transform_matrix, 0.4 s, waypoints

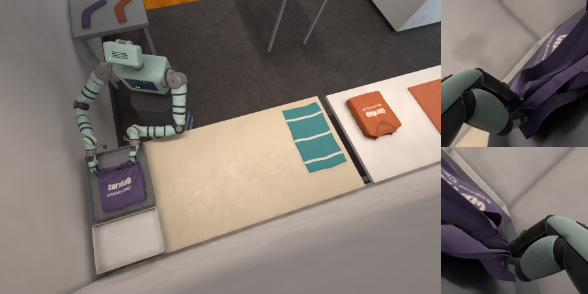R 685 -216 55, 50 12 -86, 83 21 51, 0, tips 15 36 103, 17 49 106, 4 48 106. L 583 8 55, 51 9 -86, -84 -15 -51, 3, tips 13 -34 103, 18 -50 106, 5 -49 106. Base. Camera 902 592 1430, -34 -2 -94, -13 99 3
right matrix: -0.240 0.834 0.498 0.685 0.971 0.205 0.123 -0.216 0.000 0.513 -0.858 0.055; gripper: 0.000; thumb: 0.015 0.036 0.103; index: 0.017 0.049 0.106; middle: 0.004 0.048 0.106
left matrix: 0.176 -0.844 0.507 0.583 -0.984 -0.152 0.090 0.008 0.001 -0.515 -0.857 0.055; gripper: 0.003; thumb: 0.013 -0.034 0.103; index: 0.018 -0.050 0.106; middle: 0.005 -0.049 0.106
base: 0.000 0.000 0.000

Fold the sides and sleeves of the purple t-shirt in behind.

right matrix: -0.257 0.847 0.466 0.676 0.966 0.224 0.126 -0.220 0.002 0.483 -0.876 0.042; thumb: 0.017 0.064 0.086; index: 0.016 0.024 0.093; middle: 0.004 0.036 0.099
left matrix: 0.190 -0.857 0.479 0.573 -0.982 -0.164 0.097 0.003 -0.005 -0.488 -0.873 0.042; gripper: 0.000; thumb: 0.018 -0.064 0.086; index: 0.016 -0.026 0.094; middle: 0.004 -0.036 0.099
